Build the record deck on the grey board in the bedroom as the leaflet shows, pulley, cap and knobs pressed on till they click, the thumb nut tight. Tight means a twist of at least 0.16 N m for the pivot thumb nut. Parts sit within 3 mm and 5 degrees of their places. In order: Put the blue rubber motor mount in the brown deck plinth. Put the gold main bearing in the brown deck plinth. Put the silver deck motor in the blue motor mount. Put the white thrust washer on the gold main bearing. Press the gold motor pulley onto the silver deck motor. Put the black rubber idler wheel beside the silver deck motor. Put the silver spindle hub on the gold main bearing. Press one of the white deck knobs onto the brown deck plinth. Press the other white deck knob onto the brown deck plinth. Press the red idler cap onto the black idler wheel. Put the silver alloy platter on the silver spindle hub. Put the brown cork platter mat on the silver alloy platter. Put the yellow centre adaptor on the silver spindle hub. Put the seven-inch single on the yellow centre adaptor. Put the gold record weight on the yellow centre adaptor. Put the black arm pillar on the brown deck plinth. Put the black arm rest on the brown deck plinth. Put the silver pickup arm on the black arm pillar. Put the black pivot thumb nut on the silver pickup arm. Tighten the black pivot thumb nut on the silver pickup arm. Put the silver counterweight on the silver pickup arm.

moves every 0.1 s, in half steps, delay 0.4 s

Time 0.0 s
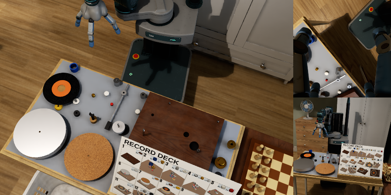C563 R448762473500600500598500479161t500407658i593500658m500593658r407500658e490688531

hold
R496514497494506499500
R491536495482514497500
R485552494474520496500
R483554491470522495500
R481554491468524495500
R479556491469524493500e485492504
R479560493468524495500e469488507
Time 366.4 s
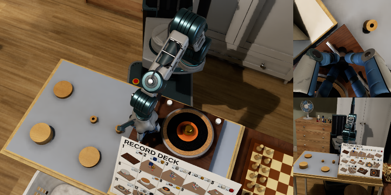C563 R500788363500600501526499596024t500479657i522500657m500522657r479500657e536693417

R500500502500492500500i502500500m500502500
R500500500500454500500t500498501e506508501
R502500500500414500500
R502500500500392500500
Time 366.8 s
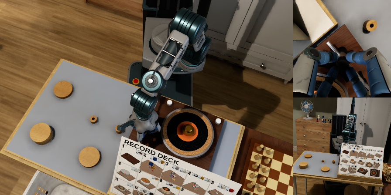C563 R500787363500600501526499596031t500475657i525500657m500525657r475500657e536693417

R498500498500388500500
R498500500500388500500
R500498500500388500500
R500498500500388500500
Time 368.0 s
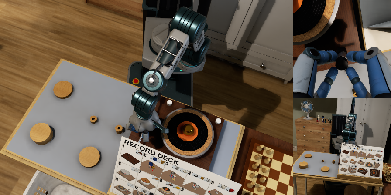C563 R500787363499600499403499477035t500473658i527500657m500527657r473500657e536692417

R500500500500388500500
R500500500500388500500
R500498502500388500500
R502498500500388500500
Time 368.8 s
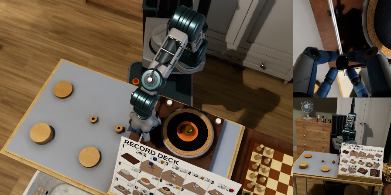C563 R500787363500600499531499405035t500473658i527500657m500527657r473500657e535691418

R500500500500388500500e503502496
R500502500500388502500
R500502500500396502500
R496500499500434500500
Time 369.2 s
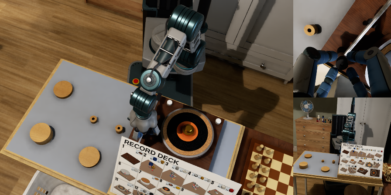C563 R500787363501600500591499458035t500473658i527500657m500527657r473500657e533690418

hold
R502500500500496500500
Rt500505500i496500500m500495500r505500500
hold
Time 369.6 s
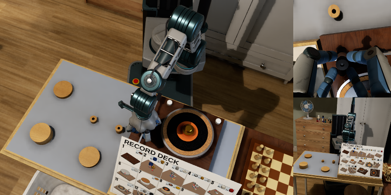C563 R500788363500600500595500533035t500473658i527500657m500527657r473500657e533690417

Rt500505500
Rt500506500i496500500m500495500r505500500
Ri496500500m500495500r505500500
Rt500501500i496500500m500499500r501500500
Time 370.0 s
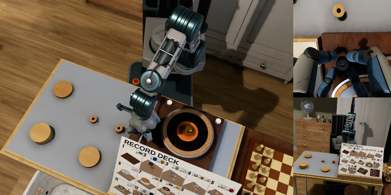C563 R500788363501600500593499537031t500475658i525500657m500525657r475500657e533690417

Rt500504498i497500499m500495498r504500498
Rt500508495i491500495m500489494r510500494
Rt500511494i486500493m500484492r515500492
Rt500509496i489500495m500487494r512500495
Ri490500495r511500495
hold
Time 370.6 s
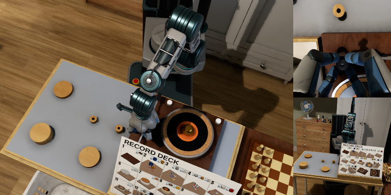C563 R500788363501600500593499537024t500479658i522500658m500522658r478500658e533690417

hold
R500498500500546500500
R500500500500592500500
R500500500500612500500i489500495m500487494r512500495
R500500500500612500500t500510496i487500494m500485493r513500494
R500498500500612500500t500511495i486500493m500484492r515500493
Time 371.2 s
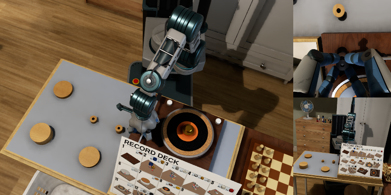C563 R500788363501600500593499537022t500480657i521500657m500521657r480500657e533690417

R500498500500612500500i485500492m500483491r516500492
R500498500500612500500
R500498500500612500500i485500493
R500498498500612500500
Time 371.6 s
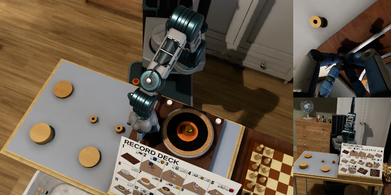C563 R500788363501600500594499465022t500480657i521500657m500521657r480500657e534690417

R500496498500612500500
R500496498500612500500
R500498498500612500500e506508499
R500498498498612500500
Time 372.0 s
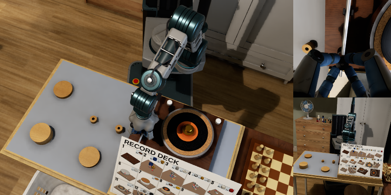C563 R500788363500600500547499412021t500481657i520500657m500521657r480500657e534690418

R498498498498612500500
R498498500500612500500
R498498500500612500500
R498498500500612500500
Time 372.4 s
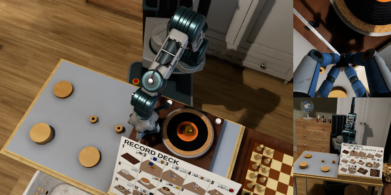C563 R500788363500600500458500409021t500480657i520500657m500520657r480500657e535691417

R498498502498612500500
R498496502500612502500
R498496502500614502500
R498496500500614500500
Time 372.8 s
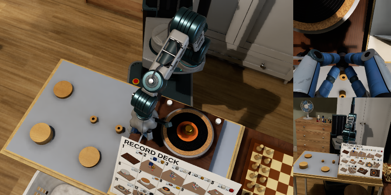C563 R500788363500600500409500459021t500480657i520500657m500520657r480500657e536692417

R498496500500612500500
R498496500500612500500
R498496502500612502500e506506503
R498496502500612502500
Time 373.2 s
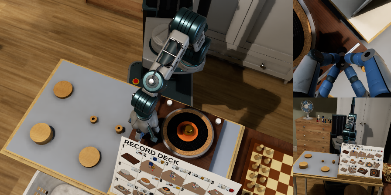C563 R500788363499600500413499549021t500480657i520500657m500520657r480500657e536692417

R498496502500606500500
R498496502500568500500
R498496502
hold
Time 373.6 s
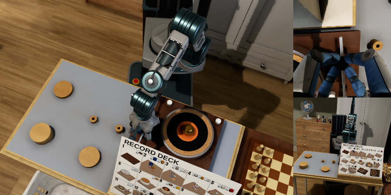C563 R500788363500600501476499597021t500480657i520500657m500521657r480500657e536693417

R498496502500500500500
hold
hold
Rt500508496i489500494m500488494r512500494
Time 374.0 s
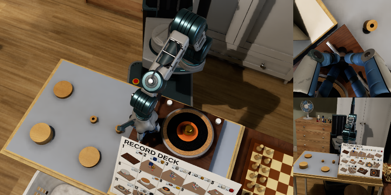C563 R500788363500600501527499596021t500481657i520500657m500521657r480500657e536693417

R500498502500492500500t500503498i496500498m500496498r504500498
R498498502500454500500t500499500i501500500m500501500r499500500
R498498502500412500500t500497500i503500500m500503500r497500500
R500498500500392500500t500495500i505500500m500505500r495500500
R502500500500390500500t500493500i506500501m500506500r495500500
R502502500500390500500t500495500i504500501m500504500r495500500
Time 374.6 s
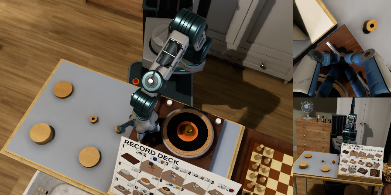C563 R500788363500600500525500597022t500480657i521500657m500521657r480500657e536693417

R500502500500390500500t500498500r498500500e502502500
R500500500500388500500i501500500
R502500500500388500500
R500500502500390500500
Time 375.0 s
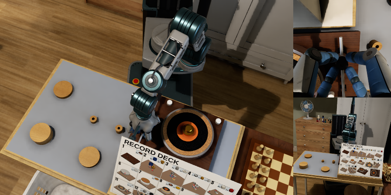C563 R500788363500600500456500590031t500475657i525500657m500525657r475500657e536692417

R498500502500390500500
R500500500500390500500
R500500500500390500500
R500500500502390500500
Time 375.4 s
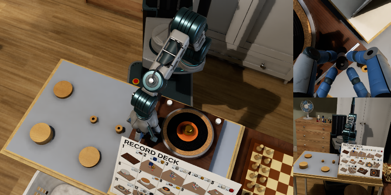C563 R500788363500600500404500529036t500473657i527500657m500527657r472500657e536692417

R500498500500390500500
R500498498500390500500e502502500
R500500500500390500500
R502500500500390500500
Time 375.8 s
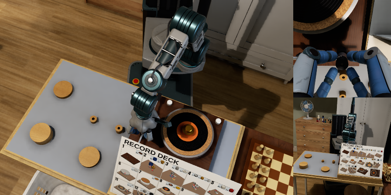C563 R500788363500600499408499460035t500473657i527500657m500527657r472500657e535691418

R498500500500390500500
R498500500500390500500
R500500500500390502500
R500500500500388502500
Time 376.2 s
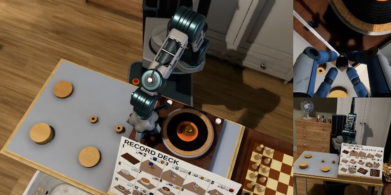C563 R500788363500600499475499403035t500473657i527500657m500527657r472500657e535691418

R500498500500390500500
R500500500502390500500
R500500498500390500500e501502496
R500500500500390500500
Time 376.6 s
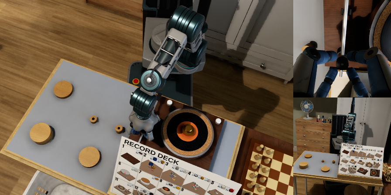C563 R500788363501600499553499415035t500473657i527500657m500527657r472500657e534690418

R502500500500396500500
R500502500500434500500
R500500500500476500500
hold
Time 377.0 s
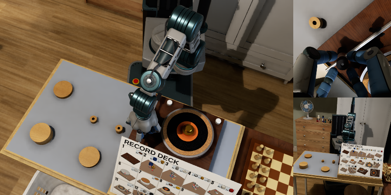C563 R500788362501600500598499481035t500473657i527500657m500527657r472500657e533690417

Rt500505500i495500500m500494500r506500500
Rm500490500r510500500
Rt500505500m500495500r505500500
Rt500505500i495500500m500495500r505500500
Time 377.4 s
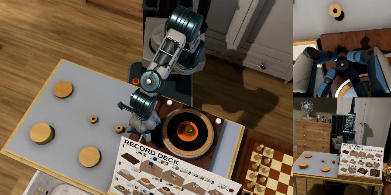C563 R500788363501600501595499530035t500473657i527500657m500527657r473500657e533690417

Rt500501499i499500499m500498499r502500499
Rt500504498i493500497m500491497r509500497
Rt500507496i488500494m500486493r514500493
Rr513500494
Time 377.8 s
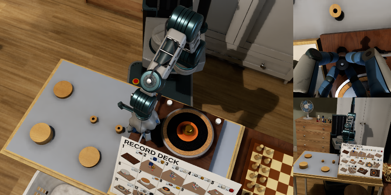C563 R500788363501600500595499530025t500478658i523500658m500522658r478500658e533690417

Rm500488494
R498500500500508500500
R498498500500544500500
R498498500500586500500
R498498500500606500500t500507497m500487494r513500494
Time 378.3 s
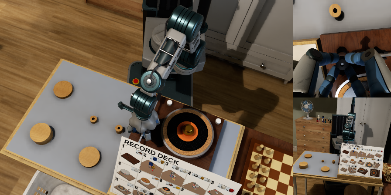C563 R500788363501600500596499530023t500479657i522500657m500520657r480500657e533690417

R500498500500610500500t500508496i487500494m500486493r514500493
R500498500500610500500t500509496i485500493m500484492r516500492
R500498500500610500500t500510496m500483492
R500498500500610500500r517500492
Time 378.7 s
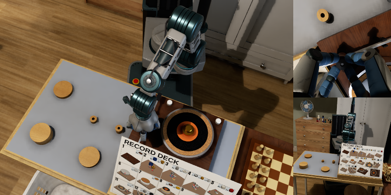C563 R500788363501600500600499498022t500479657i521500657m500520657r480500657e533690417

R502498500500612500500
R502498500500612500500
R502498500500610500500e508508499
R500498500500610500500
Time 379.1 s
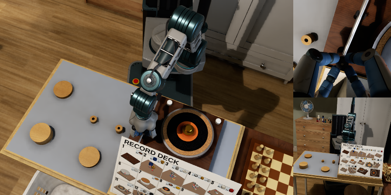C563 R500788363501600499560499420022t500479657i521500657m500520657r480500657e534690417

R500498500500610500500
R500500500500610498500
R500500500500610500500
R500498500500610500500
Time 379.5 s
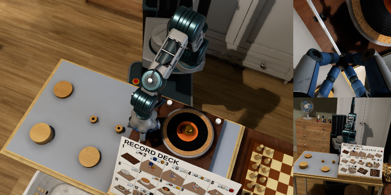C563 R500788363500600499493499400022t500479657i521500657m500520657r480500657e535691418

R500498500500610500500
R500498500498610500500
R500498500498612500500
R500498500500612500500
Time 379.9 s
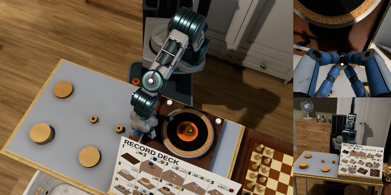C563 R500788363499600500417499444022t500479657i521500657m500520657r480500658e536692417

R500498498500610500500
R500498498500610500500
R500498498498610500500
R500498498500610500500e506506503
